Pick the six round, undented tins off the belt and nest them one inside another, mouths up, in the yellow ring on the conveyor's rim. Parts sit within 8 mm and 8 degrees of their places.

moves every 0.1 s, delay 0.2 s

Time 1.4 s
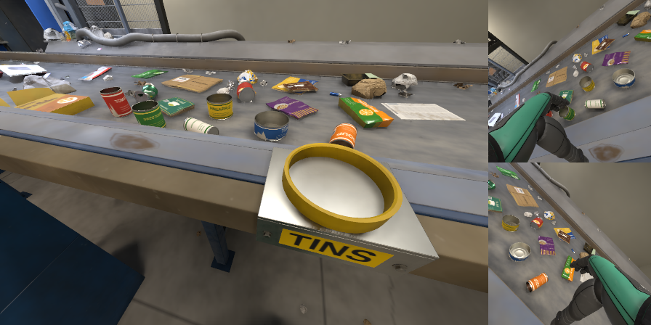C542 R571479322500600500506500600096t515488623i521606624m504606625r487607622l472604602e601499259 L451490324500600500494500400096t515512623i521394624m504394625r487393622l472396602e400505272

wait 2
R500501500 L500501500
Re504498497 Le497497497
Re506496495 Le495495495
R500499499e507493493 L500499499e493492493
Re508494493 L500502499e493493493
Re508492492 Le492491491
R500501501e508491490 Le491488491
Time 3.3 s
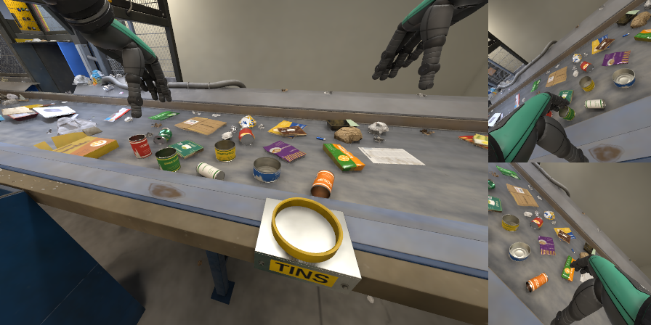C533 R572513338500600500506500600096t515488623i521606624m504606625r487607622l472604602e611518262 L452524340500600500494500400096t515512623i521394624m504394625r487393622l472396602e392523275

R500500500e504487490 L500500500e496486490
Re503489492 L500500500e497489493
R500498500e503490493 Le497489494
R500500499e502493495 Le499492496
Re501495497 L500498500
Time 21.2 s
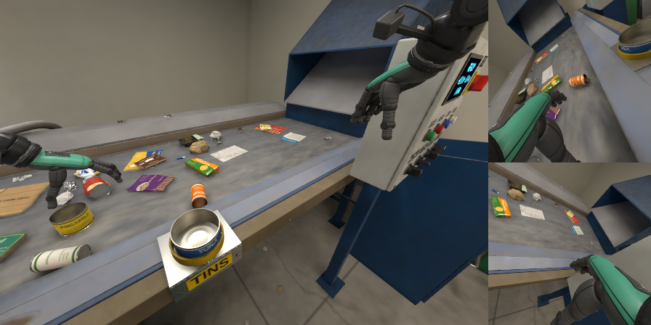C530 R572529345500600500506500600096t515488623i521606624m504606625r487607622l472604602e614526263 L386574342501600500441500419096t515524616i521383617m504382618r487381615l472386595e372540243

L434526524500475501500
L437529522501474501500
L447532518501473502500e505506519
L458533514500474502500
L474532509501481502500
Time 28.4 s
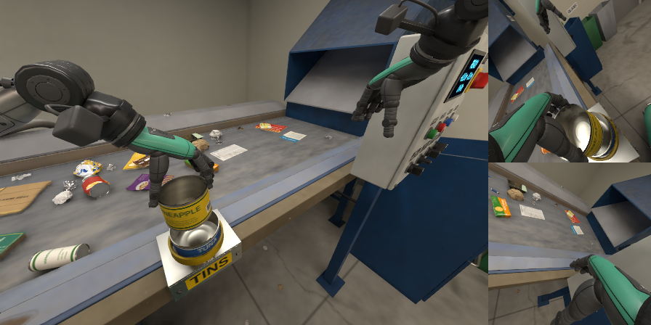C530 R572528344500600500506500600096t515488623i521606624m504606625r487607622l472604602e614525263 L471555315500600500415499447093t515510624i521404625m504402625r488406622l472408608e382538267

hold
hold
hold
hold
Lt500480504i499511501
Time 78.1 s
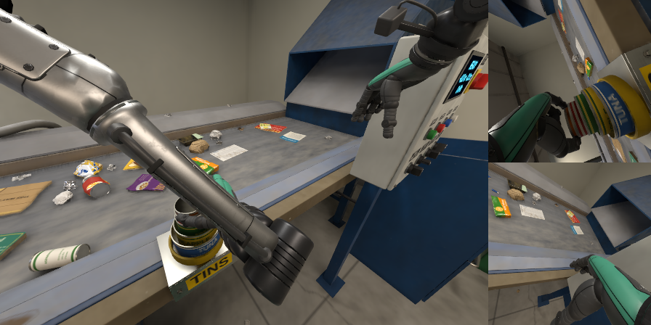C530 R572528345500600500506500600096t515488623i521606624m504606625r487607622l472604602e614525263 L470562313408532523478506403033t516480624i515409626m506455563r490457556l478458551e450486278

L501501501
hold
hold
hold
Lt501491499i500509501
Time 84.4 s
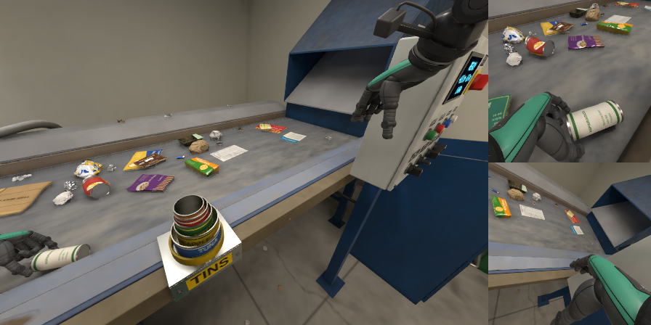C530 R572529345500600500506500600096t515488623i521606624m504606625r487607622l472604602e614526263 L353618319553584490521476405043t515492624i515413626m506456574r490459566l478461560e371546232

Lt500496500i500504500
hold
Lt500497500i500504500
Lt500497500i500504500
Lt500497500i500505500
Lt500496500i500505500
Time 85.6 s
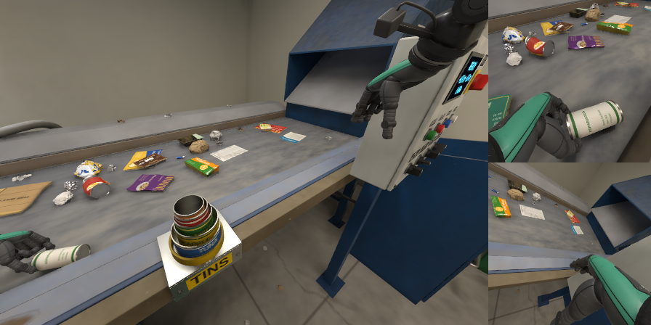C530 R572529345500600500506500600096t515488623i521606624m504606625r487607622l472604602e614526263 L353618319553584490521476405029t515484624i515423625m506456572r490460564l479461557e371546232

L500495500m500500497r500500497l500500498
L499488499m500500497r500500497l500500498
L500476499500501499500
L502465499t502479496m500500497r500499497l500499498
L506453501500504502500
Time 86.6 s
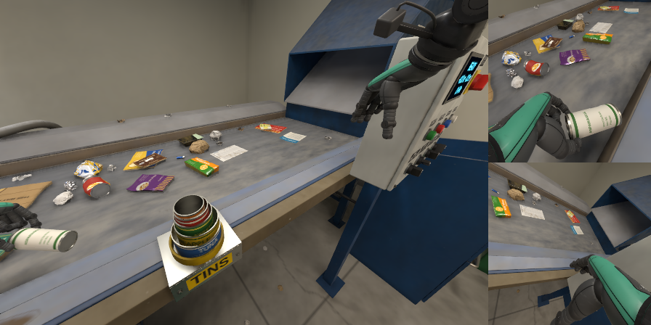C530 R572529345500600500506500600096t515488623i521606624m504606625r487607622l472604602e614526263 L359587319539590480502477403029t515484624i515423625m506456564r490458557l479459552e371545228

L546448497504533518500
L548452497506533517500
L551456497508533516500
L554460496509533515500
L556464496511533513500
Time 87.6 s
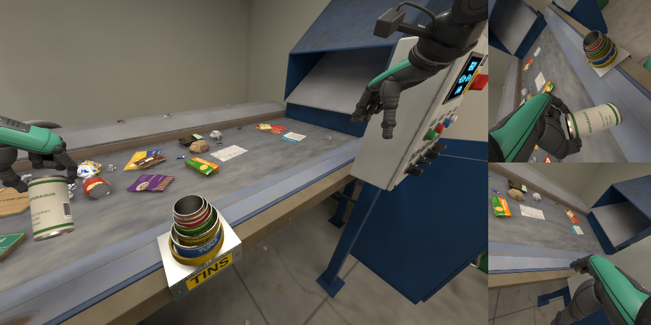C530 R572529345500600500506500600096t515488623i521606624m504606625r487607622l472604602e614526263 L406546317472595510420482443030t515484624i515423625m506455562r490458556l478458551e371538236

L555476494518533503500
L553478494518533501500
L552480494518533498500
L552482494517533496500
L550484496517533494500
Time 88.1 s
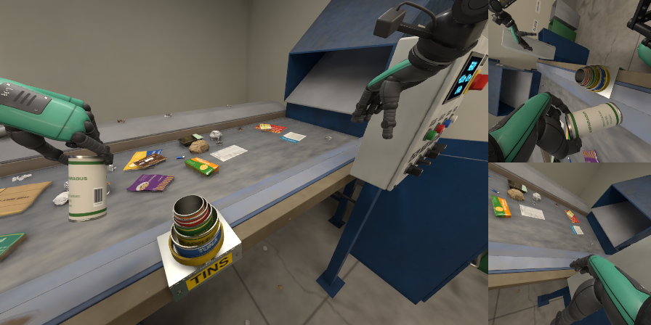C530 R572529345500600500506500600096t515488623i521606624m504606625r487607622l472604602e614526263 L433533316484584552401488489030t515484624i515423625m506455562r490458556l478458551e372535239

L547486497517533493500
L543488498516533491500
L538491499515532490500
L533494500513529489500
L527497500510526489500
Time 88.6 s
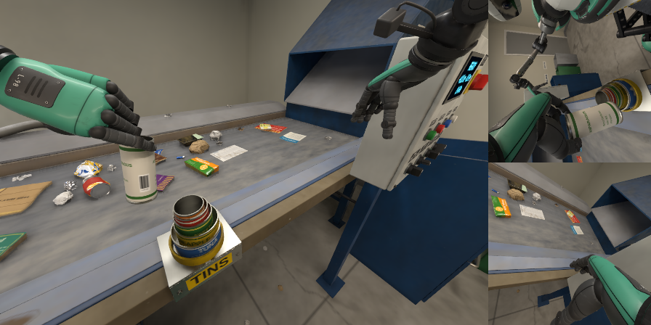C530 R572529345500600500506500600096t515488623i521606624m504606625r487607622l472604602e614526263 L457526315527565571409494540030t515484624i515423625m506455562r490458556l478458551e373533243

L521501501507521490500
L517505501505516492500
L513511500503510495500
L506517499
L501516499
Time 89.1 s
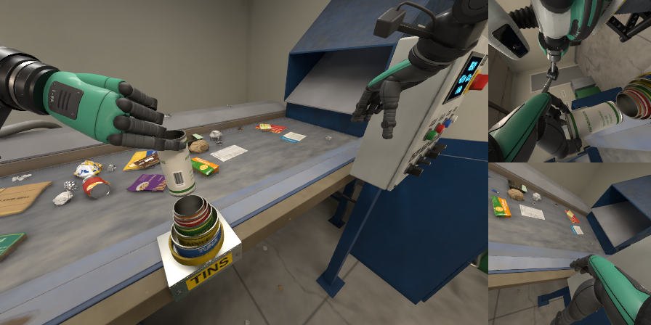C530 R572529345500600500506500600096t515488623i521606624m504606625r487607622l472604602e614526263 L469527315558551564426500568030t515484624i515423625m506455562r490458556l478458551e374533247

hold
hold
hold
L500503501499500501500
L500506502498500501500
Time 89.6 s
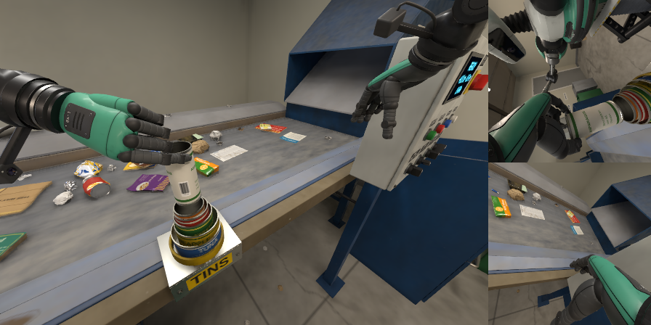C530 R572529345500600500506500600096t515488623i521606624m504606625r487607622l472604602e614526263 L469531315559550563427500568030t515484624i515423625m506455562r490458556l478458551e373535245

L499509501
L499510500
L499513499
L499518499
L499524500
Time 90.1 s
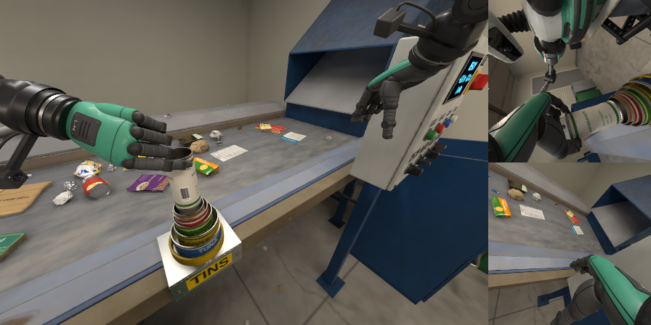C530 R572529345500600500506500600096t515488623i521606624m504606625r487607622l472604602e614526263 L469535315559552562427501568030t515484624i515423625m506455562r490458556l478458551e373535245

L499530500
L500532500
L500533500
L500533500
L500532500
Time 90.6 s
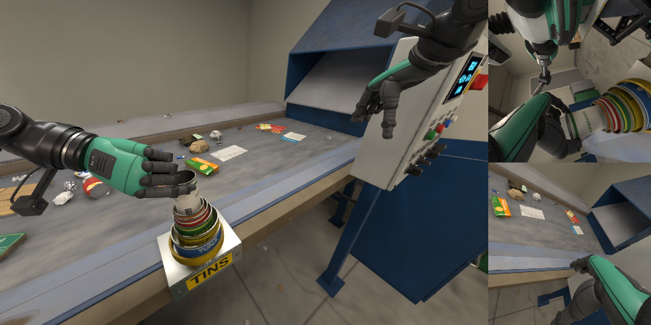C530 R572529345500600500506500600096t515488623i521606624m504606625r487607622l472604602e614526263 L469550315559552562427501568030t515484624i515423625m506455562r490458556l478458551e372538241

L500523500
L500512500
L500504499
hold
hold
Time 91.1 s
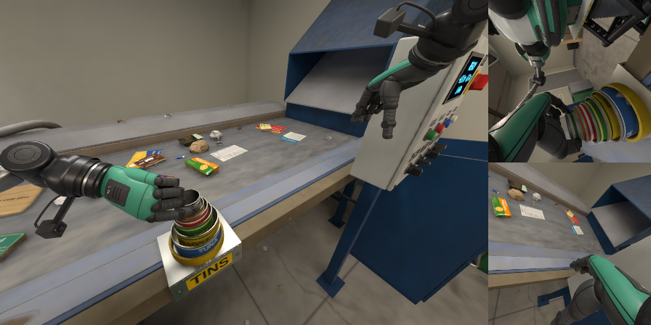C530 R572529345500600500506500600096t515488623i521606624m504606625r487607622l472604602e614526263 L469560315558552562427501568030t515484624i515423625m506455562r490458556l478458551e372539240

hold
Lt501484497i502516497r500499500
Lt500495499i500505499
Lt500501500i500499500r500501500
Lt500501500i500499500r500501500
Lt500501500i500498500
Lt500502500i500498500
L500500500t500505500i500495500m500500502r500500501l500501501
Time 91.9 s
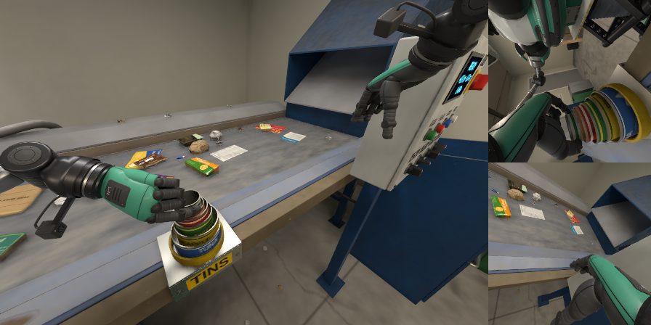C530 R572529345500600500506500600096t515488623i521606624m504606625r487607622l472604602e614526263 L469560315558552562427500568033t515486624i515421625m506455562r490459556l478458551e372539240

Lt500508500i500492500m500501506r500502503
Lm500501508r500501506l501502505
Lm500501507l501501504
Lm500500505r500500503
Lm500500504r500500502l500500502
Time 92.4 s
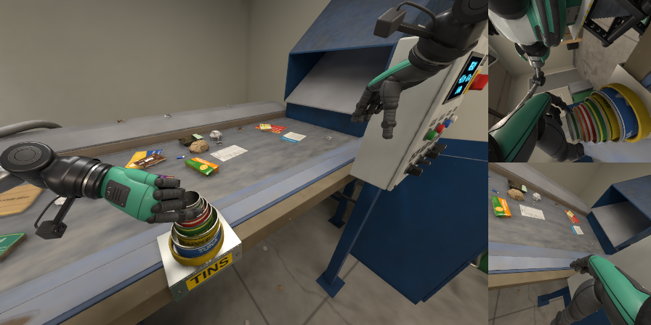C530 R572529345500600500506500600096t515488623i521606624m504606625r487607622l472604602e614526263 L469560315558552562427500568044t515494624i515413625m506457570r490460562l479460555e372539240

L500498500r500500502
L500491500r500500502l500500502
L499481500r500500502l500500502
L495470501500499500500r500500502
L488462504500498500500l500500501
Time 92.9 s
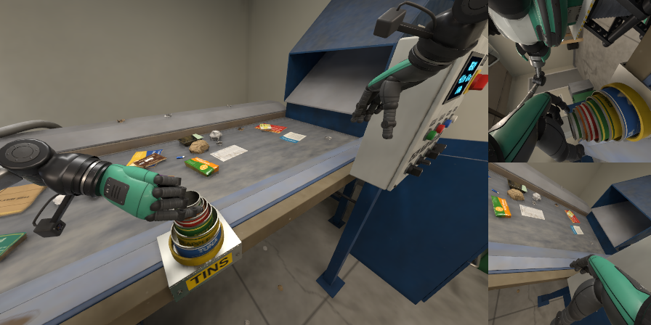C530 R572529345500600500506500600096t515488623i521606624m504606625r487607622l472604602e614526263 L469557315558552562427501568045t515495624i515413625m506457574r490460565l478460558e372539240

L471461508500494500500
L455466512500490500500
L442476515500486500500
L436486517500485500500
L433497517500485500500e499508477
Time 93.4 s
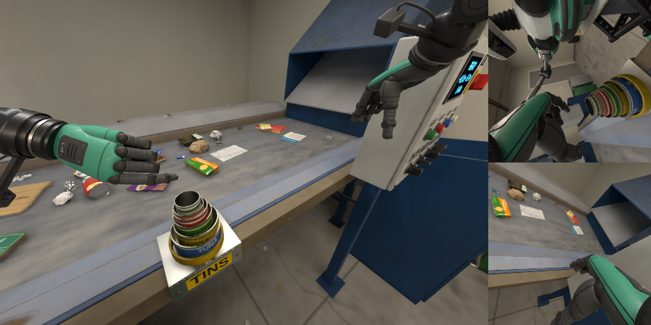C530 R572529345500600500506500600096t515488623i521606624m504606625r487607622l472604602e614526263 L452540320550552569419500559045t515495624i515413625m506457574r490460566l478460559e371538234

L435504517500484500500e499509479
L442510517500484500500e500508482
L450512516500484501500
L465517510500484501500
L480518505500486501500
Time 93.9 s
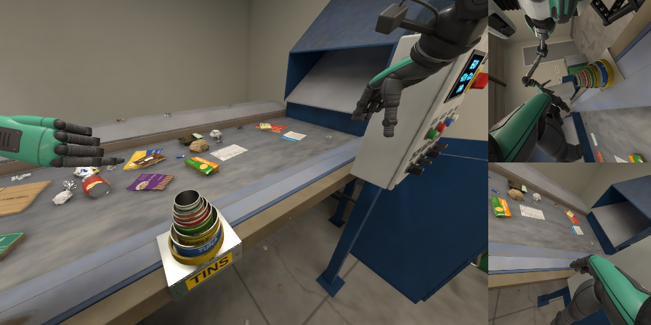C530 R572528345500600500506500600096t515488623i521606624m504606625r487607622l472604602e614525263 L421541328531552580406501535045t515495624i515413625m506457574r490460566l478460559e371541224

L493511502500491500500
L498504501
L500500500
hold
hold
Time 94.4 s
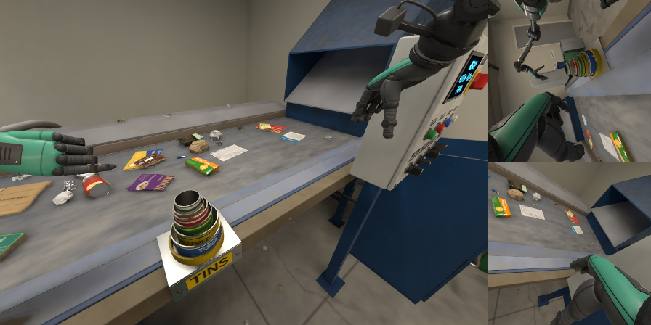C530 R572528345500600500506500600096t515488623i521606624m504606625r487607622l472604602e614525263 L415546330520552583403501522045t515495624i515413625m506457574r490460566l478460559e372542219

hold
hold
hold
hold
L500500500
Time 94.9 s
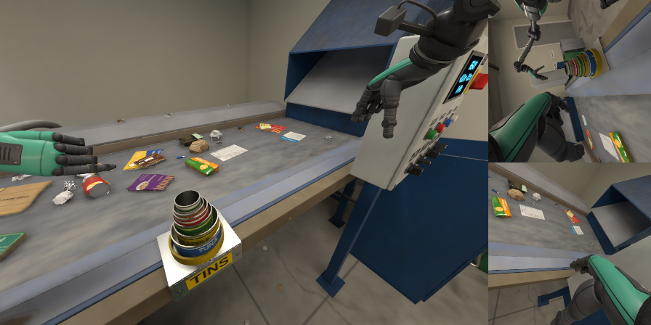C530 R572528345500600500506500600096t515488623i521606624m504606625r487607622l472604602e614525263 L415546330520552583403501523045t515495624i515413625m506457574r490460566l478460559e372542219

hold
hold
hold
hold
hold
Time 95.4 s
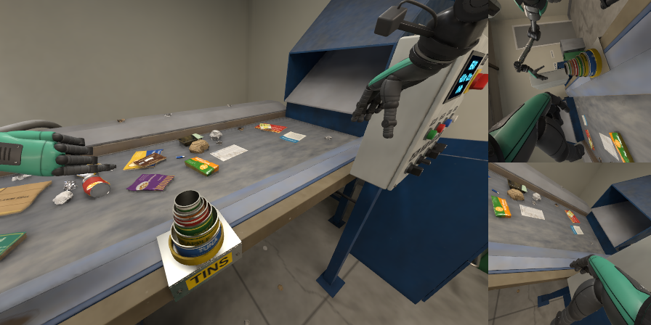C530 R572528345500600500506500600096t515488623i521606624m504606625r487607622l472604602e614525263 L415546330520552583403501523045t515495624i515413625m506457574r490460566l478460559e372542219

done
